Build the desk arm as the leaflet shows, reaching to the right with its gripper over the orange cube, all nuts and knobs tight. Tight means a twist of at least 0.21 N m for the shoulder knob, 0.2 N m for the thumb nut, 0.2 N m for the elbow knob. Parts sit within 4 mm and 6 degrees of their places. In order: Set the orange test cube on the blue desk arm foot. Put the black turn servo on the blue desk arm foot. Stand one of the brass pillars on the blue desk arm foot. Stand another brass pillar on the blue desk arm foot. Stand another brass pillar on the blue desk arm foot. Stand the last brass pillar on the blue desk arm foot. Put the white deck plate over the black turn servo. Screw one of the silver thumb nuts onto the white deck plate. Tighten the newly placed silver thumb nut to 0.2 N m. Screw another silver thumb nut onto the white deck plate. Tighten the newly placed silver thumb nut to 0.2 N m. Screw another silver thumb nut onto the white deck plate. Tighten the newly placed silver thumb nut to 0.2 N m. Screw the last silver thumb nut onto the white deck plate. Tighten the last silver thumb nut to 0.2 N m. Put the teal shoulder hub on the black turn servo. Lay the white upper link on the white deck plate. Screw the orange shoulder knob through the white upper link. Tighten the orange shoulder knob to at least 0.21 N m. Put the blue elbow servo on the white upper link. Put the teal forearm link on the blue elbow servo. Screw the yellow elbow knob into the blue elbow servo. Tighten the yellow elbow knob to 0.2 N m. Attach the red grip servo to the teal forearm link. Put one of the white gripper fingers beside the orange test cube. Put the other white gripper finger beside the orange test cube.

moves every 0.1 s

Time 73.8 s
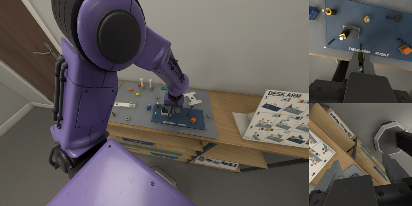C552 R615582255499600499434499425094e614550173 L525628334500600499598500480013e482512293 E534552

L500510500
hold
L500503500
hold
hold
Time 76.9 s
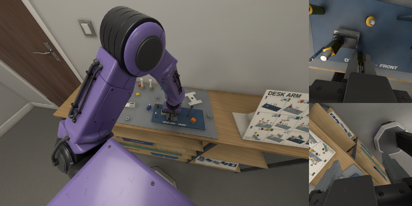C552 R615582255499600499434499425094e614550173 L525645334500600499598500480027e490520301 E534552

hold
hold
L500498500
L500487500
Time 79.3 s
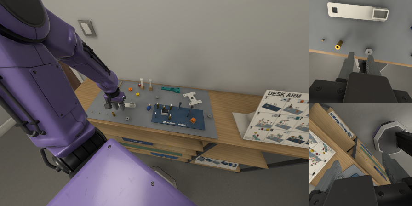C552 R615582255499600499434499425094e614550173 L446631343501600499598499479030e447505295 E534552

L443514505e490508519
L459516504e495509521
L476517502
L489512502
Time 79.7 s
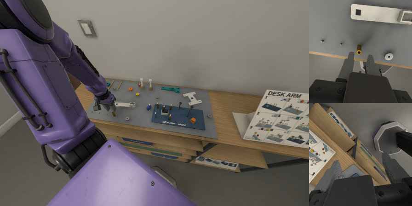C552 R615582255499600499434499425094e614550173 L433636344501600499598499479030e443508302 E534552

hold
hold
hold
L500508499
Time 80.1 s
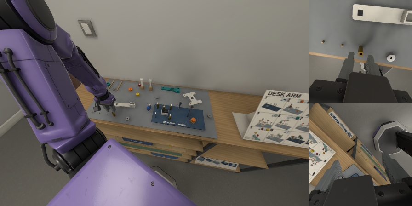C552 R615583255499600499434499425094e614550173 L433637344500600499598500480030e443509304 E534552

L501516499
L500523499
L500523500
L500520500
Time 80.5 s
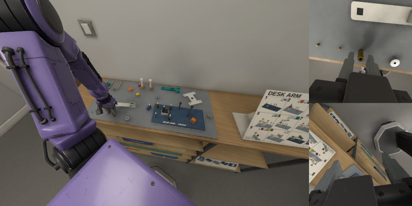C552 R615582255499600499434499425094e614550173 L433644344500600499598500480030e442512309 E534552

L500515500
L500509500
L500504500
hold
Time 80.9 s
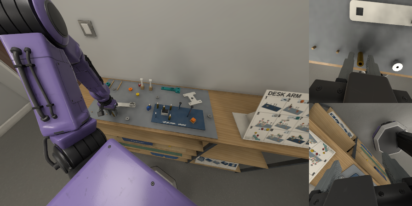C552 R615582255499600499434499425094e614550173 L433648344500600499598500480030e441514313 E534552

hold
L500500499500500500470
hold
hold
hold
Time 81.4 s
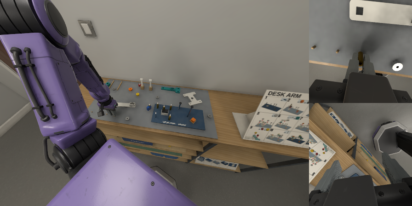C552 R615583255499600499434499425094e614550173 L433648344500600499598500480013e441514313 E534552

L500498500
L500488500
L500476500
L501470500
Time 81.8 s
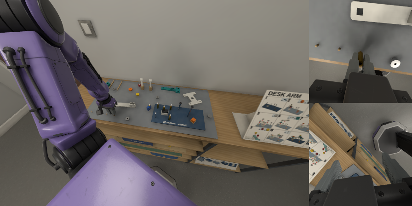C552 R615582255499600499434499425094e614550173 L433644344500600499598500480013e442512309 E534552

L501473500
L500483500
hold
hold
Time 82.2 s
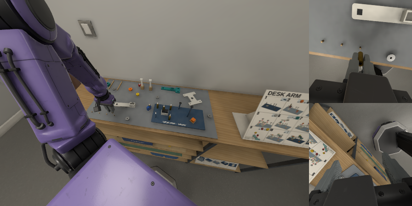C552 R615583255499600499434499425094e614550173 L433637344500600499598500480013e443509304 E534552

hold
hold
L517496498
L534492497
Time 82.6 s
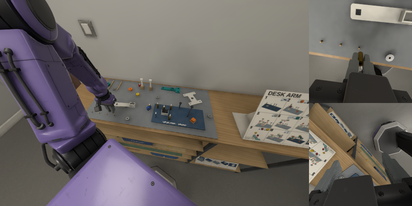C552 R615582255499600499434499425094e614550173 L436637344500600499598500480013e444509303 E534552

L552489496
L562487496
L567486495
L569486496
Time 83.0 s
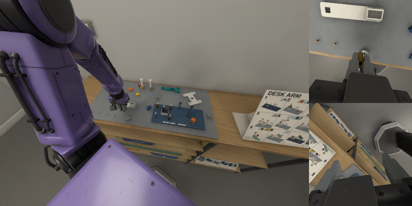C552 R615583255499600499434499425094e614550173 L453633343499600500598501480013e457506297 E534552

L569486495
L569485495
L569485495
L569485495
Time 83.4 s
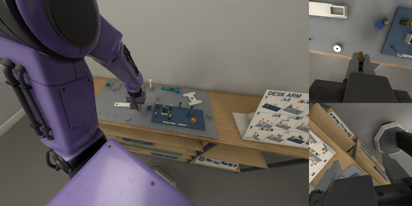C552 R615583255499600499434499425094e614550173 L480627340499600500598501480013e468506289 E534552

L567485496
L562487496
L549495497
L535504498e509505507
